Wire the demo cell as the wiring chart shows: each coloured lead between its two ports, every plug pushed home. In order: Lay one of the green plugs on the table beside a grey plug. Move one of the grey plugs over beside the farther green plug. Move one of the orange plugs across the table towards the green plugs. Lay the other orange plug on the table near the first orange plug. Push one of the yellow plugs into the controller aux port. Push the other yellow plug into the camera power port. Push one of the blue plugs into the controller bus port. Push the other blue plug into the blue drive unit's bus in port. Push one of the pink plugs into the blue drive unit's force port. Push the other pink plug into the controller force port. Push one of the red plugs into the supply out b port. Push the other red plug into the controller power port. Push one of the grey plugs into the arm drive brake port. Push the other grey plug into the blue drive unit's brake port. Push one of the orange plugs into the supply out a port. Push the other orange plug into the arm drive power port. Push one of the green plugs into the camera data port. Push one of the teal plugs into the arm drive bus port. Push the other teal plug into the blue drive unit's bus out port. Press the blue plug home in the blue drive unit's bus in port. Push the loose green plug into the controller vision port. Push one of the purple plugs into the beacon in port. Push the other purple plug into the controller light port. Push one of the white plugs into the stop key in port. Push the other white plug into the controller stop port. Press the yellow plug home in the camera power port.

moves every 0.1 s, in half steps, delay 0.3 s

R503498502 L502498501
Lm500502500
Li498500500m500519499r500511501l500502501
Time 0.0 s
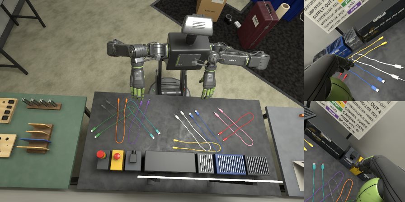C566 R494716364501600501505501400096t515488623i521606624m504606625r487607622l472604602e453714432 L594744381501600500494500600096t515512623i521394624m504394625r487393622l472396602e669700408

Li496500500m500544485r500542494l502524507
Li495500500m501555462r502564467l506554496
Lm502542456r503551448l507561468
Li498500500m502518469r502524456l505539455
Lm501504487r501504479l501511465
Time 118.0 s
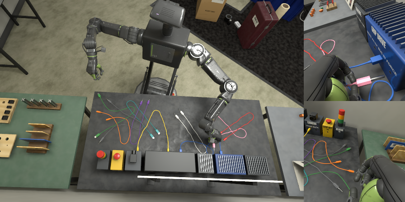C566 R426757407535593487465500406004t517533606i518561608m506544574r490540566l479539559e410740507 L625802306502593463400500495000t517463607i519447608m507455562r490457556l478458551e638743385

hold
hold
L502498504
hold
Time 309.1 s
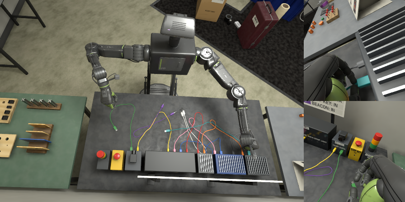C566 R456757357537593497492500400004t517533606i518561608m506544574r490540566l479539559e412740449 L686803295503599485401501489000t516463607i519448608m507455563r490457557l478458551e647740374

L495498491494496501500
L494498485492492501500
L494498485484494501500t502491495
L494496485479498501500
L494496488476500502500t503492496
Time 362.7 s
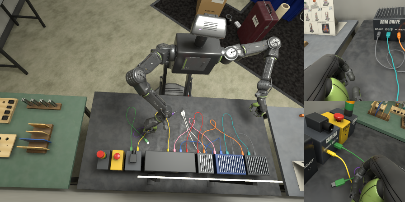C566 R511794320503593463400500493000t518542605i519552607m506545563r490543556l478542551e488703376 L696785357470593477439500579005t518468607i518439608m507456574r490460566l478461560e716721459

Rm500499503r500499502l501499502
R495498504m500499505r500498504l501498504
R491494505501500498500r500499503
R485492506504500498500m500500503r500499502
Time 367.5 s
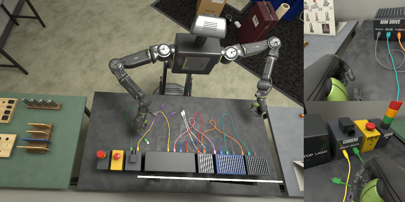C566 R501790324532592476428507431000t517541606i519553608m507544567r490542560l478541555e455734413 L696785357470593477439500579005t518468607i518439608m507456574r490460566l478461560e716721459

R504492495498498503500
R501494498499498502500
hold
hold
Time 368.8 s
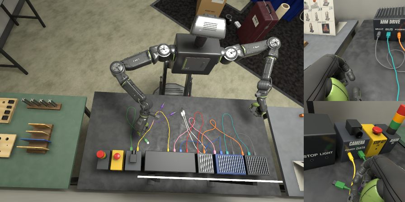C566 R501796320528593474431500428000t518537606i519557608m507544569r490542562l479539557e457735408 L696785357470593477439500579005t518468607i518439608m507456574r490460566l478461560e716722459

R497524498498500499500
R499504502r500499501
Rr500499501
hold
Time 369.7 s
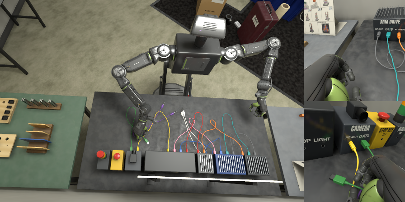C566 R499809318527593474431500428004t517533606i518561608m507543574r490540566l478539559e459741406 L696785357470593477439500579005t518468607i518439608m507456574r490460566l478461560e716722459

R503524492500506500500e510514487
R500516500e505506494
hold
hold
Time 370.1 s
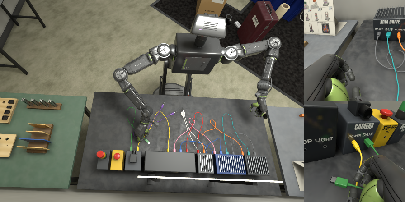C566 R501812315525593473427500432004t517533606i518561608m507543574r490540566l478539559e462742401 L696785357470593477439500579005t518468607i518439608m507456574r490460566l478461560e716721459

hold
R504500495
R506502489
R505504491
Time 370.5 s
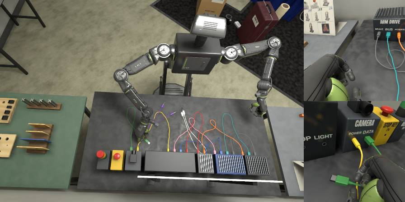C566 R501814315525593472426500432004t517533606i518561608m507543574r490540566l478539559e462743401 L696785357470593477439500579005t518468607i518439608m507456574r490460566l478461560e716721459

R500504497500502500500
hold
hold
hold
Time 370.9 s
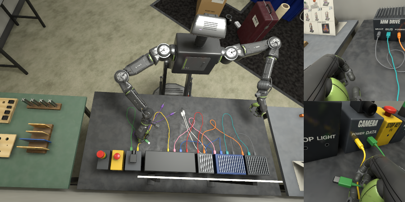C566 R502815313525593472426500432004t517533606i518561608m507543574r490540566l478539559e463743399 L696785357470593477439500579005t518468607i518439608m507456574r490460566l478461560e716721459

hold
hold
Ri500500501
R500500503
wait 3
R497502500500488500500i499499499
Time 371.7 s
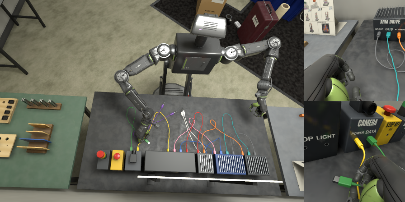C566 R502815313525593472426500433004t517533606i518562609m507543574r490540566l478539559e463744399 L696785357470593477439500579005t518468607i518439608m507456574r490460566l478461560e716721459

R498506499500478500500
R497504500500482500500
hold
hold
hold
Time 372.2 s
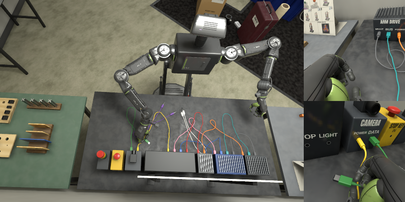C566 R502815313527593474432500427004t517533606i518561608m507543574r490540566l478539559e463743400 L696785357470593477439500579005t518468607i518439608m507456574r490460566l478461560e716721459

Rt500505500i501495500
hold
Ri501495500
Ri500495500
Ri500495499
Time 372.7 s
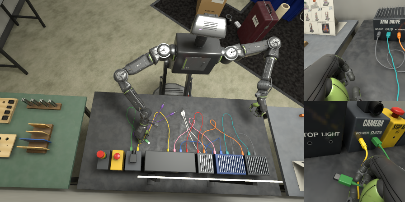C566 R502816313528593475434500425003t518533606i518561608m507543574r490540566l478539559e462743401 L696785357470593477439500579005t518468607i518439608m507456574r490460566l478461560e716721459

Rt500496500i501494499
Rt500497500i500499499
Rt501502499i501496498m500501499r500500499
R500496500t501505498m500500498r500501498l501500498
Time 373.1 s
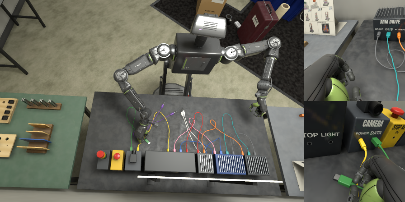C566 R502815313528593475434500425000t517538606i518556609m507543574r490540566l478539559e462743401 L696785357470593477439500579005t518468607i518439608m507456574r490460566l478461560e716721459

R500490500i501495498m500500497r500500497
R500476500i500496498m500500497r500500497l501500497
R502458501t500504498m500500497r500500497
R503446502500508500500t500505498i501495498m500500497l500501498
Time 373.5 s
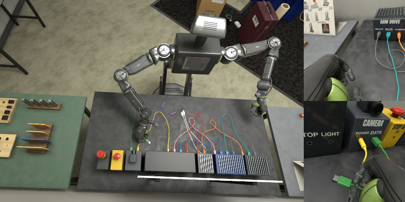C566 R502816313528593475434500425000t518537606i519554608m507544573r490540565l479539559e462743401 L696785357470593477439500579005t518468607i518439608m507456574r490460566l478461560e716721459

R506444502500524500500t500506497i501495497m500500497r500501498l500501498
R519440502500538500500t500507497i501494497m500500497r500501498e517490468
R538436504501550498500i501493496r500501498l500501498e532488446
R558444504501558498500t501508496m500501498r500501498
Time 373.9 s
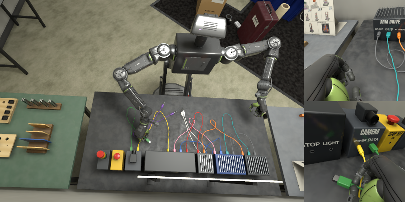C566 R503808313527593475432500426000t518537606i519553608m507543569r490540562l479539556e461741402 L696785357470593477439500579005t518468607i518439608m507456574r490460566l478461560e716721459

R575462505502560501500t501509496i502492495m500501498r500501498l500501498
R586482504502560501500
R590500499501560498500t501510495i502490494m500500498r500501498l500501498e611522409
R579514493501556498500
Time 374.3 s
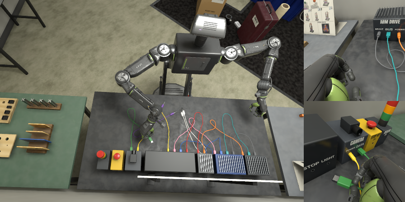C566 R510795314518593467411500454000t518537606i519553608m507544566r490541559l478541554e468739391 L696785357470593477439500579005t518468607i518439608m507456574r490460566l478461560e716721459

R560522488502546501500
R538532481502532501500
R519540472500516500500t502511494m500501499r499501499
R507534475
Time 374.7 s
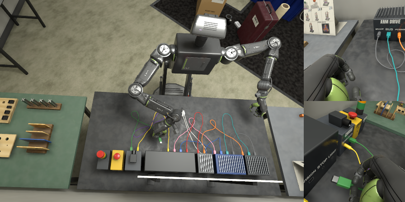C566 R527795313502593462400500496000t517537607i519552608m507544564r490542557l478542551e490744373 L697785357470593477438500579005t518468607i518439608m507456574r490460566l478461560e716721459

R500516490
Rt502509495i502492495
Rt501506497i501494497r500500499
Rt501505497i500495497
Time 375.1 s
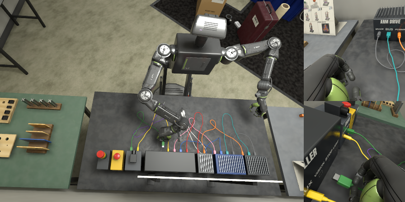C566 R533802308495593463401499511000t517537607i519553608m507545563r490543556l478542551e502749368 L696785357470593477439500579005t518468607i518439608m507456574r490460566l478461560e716721459

hold
Rr500500501
R497496500
hold
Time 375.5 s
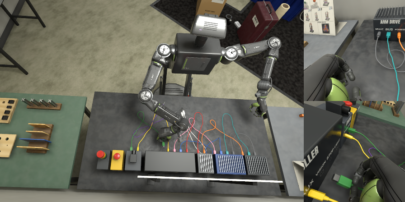C566 R533803307496593463401500511000t516537607i519552608m507545563r490543556l478542551e502749368 L696785357470593477439500579005t518468607i518439608m507456574r490460566l478461560e716721459

hold
hold
R495500496510498500500
R492502491522498502500
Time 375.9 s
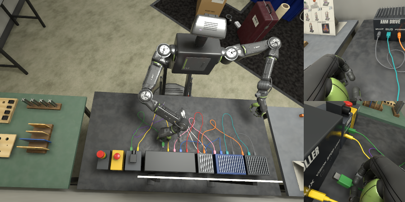C566 R533802307496593463401500511000t517537607i519552608m507545563r490543557l478542551e502749368 L696785357470593477439500579005t518468607i518439608m507456574r490460566l478461560e716721459

R493502487524496501500
R493502487526496502500
R491502488526496502500
R491500488524496501500
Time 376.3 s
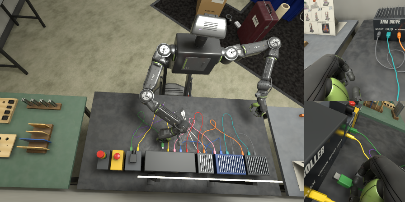C566 R532803306495596473400498510000t517537607i519552608m507545563r490543557l478542551e504748367 L696785357470593477439500579005t518468607i518439608m507456574r490460566l478461560e716721459

R493500487
R497498485
R497498485500500500500
R499498484
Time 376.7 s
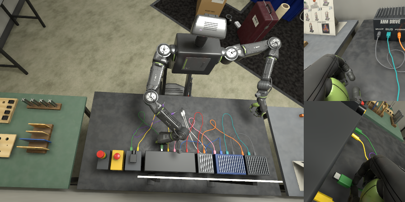C566 R531804304495599489400496507000t517537607i519552608m507545563r490543557l478542551e510746365 L696785357470593477439500579005t518468607i518439608m507456574r490460566l478461560e716721459

R497498490
Rt502506497
Rt502507497i501494497r500500499
Rt502508496i501493496
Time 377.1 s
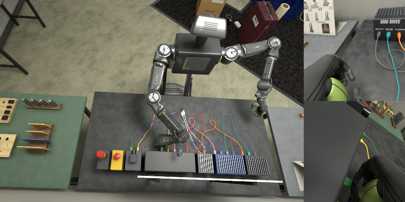C566 R530804300495600492400495506000t516537606i519552608m507545563r490543557l478542551e514746364 L696785357470593477439500579005t518468607i518439608m507456574r490460566l478461560e716721459

R500498497497502500500t503509495i502492495
R502498491493514499500
R502498484488526499500t502509496
R502496484481522498500e518498496
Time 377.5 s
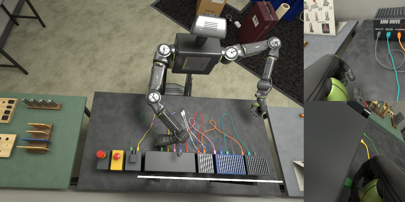C566 R530804300495599491400495506000t516537607i519553608m507545563r490543556l478542551e514746364 L696785357470593477439500579005t518468607i518439608m507456574r490460566l478461560e716721459

R505496484473510499500t502508496i498492495e492498501
R503498487470504499500
R500498490472500501500
R499496492483498499500
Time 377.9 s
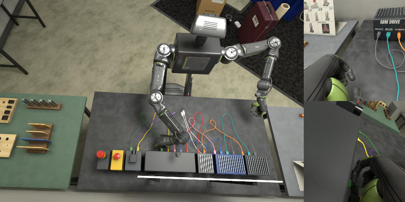C566 R530804298493598482402497521000t516538606i523553609m507545563r490543556l478542551e518746363 L696785357470593477439500579005t518468607i518439608m507456574r490460566l478461560e716721459

R500494490
R500494490496500499500
hold
hold
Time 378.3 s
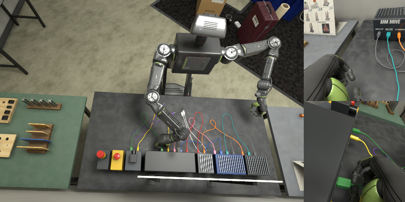C566 R531804298493594468402500521000t516538606i522553609m507545563r490543556l478542551e512748365 L696785357470593477439500579005t518468607i518439608m507456574r490460566l478461560e716721459

R500496497t502506496i498493495
R499498504t502504498i498495496m500499502r500499502l500499501
R497498508t502499499i497502498m499498507r500498506l501499503
R497496510t502495500i498508500m499500508l501498507
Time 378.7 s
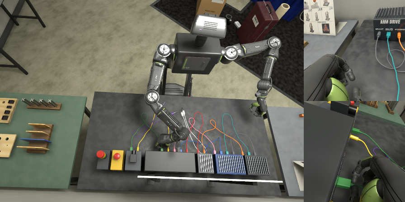C566 R531804298493594467402500522000t516538606i522553609m507545563r490543556l478542551e512748365 L696785357470593477439500579005t518468607i518439608m507456574r490460566l478461560e716721459

R498482519i498509500m500500506r500499507l501498506
R498468526500498500500m500500505
R497462530500488500500i499502500r500499503l500499502
R496464535500476500500m500500502r500500502l500500502
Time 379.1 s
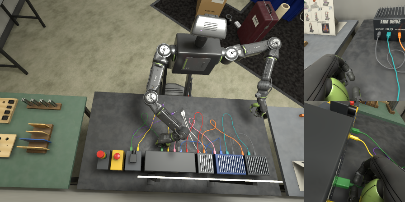C566 R531804299493594466402500521001t518535606i519558608m506544570r490541562l479540556e510748365 L697785357470593477438500579005t518468607i518439608m507456574r490460566l478461560e716721459

R495468542500460500500m500500501r500500501e433478521
R495472549500442500500e416474533
R495474562499426502500e399476551
R495478572497416500500e392474568
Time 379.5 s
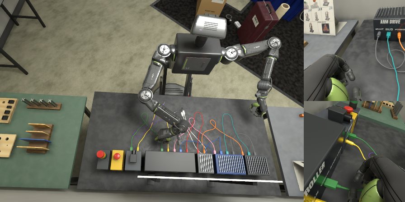C566 R531796305497594466400500508004t518533606i518562608m506544574r490540566l479539559e502745367 L696785357470593477439500579005t518468607i518439608m507456574r490460566l478461560e716721459

R494484579498410499500e388470585
R495488582498408499500
R495492582498408499500
R496496580500406500500
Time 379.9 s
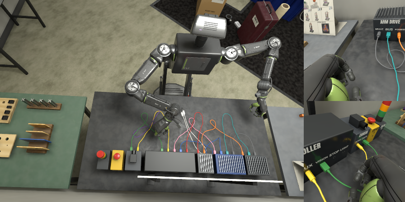C566 R531792319516594469412500453005t518533606i518562608m506543574r490540566l479539560e481740378 L696785357470593477439500579005t518468607i518439608m507456574r490460566l478461560e716721459

R494500579500406500500
R495504578498408499500
R496504568500420497500e465472587
R495504555500432497500
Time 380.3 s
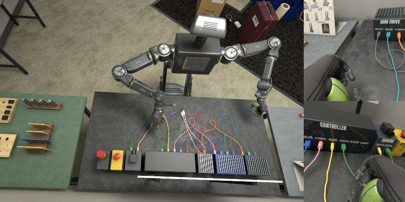C566 R530791337532594487462500408005t518533606i518562608m506543574r490540566l479539560e461735401 L696785357470593477439500579005t518468607i518439608m507456574r490460566l478461560e716721459

R496504548500438497500
R496510545500440500500
R497512543500440500500
R497514543501440498500
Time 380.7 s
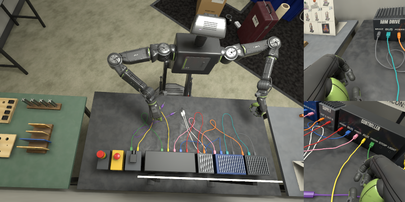C566 R530792352535593507518500402005t518533606i518562608m506543574r490540566l479539560e453730421 L696785357470593477439500579005t518468607i518439608m507456574r490460566l478461560e716721459

R496520548500436500500
R499526550498430499500
R501528541500436497500
R499530527501450498500
